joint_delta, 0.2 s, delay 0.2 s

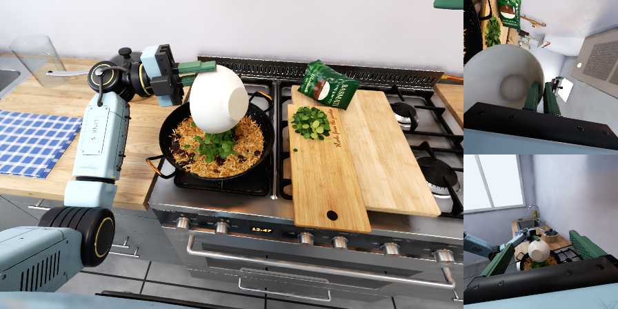R joints 41 34 5 116 -78 76 -30, 436 -189 443, 34 94 -7, 93 -33 17, 110. L joints 30 8 3 87 -80 83 31, 514 103 252, 15 -98 12, 6 13 99, 11. Torso joints 394. Camera 97 9 510, 63 8 -78, 12 -99 0

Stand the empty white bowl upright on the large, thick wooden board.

R508502500495503502503500 L531518472501501562385489 T499
